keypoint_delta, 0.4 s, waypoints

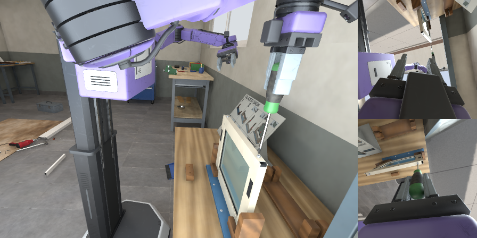R 200 57 352, 1 100 1, -3 1 -100, 30. L 227 57 875, -23 52 -82, 83 -33 -44, 55. Base. Camera 496, 2 37 93, 100 -5 0

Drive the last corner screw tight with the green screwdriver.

R502506500496501470502500531 L500500500 B500500500
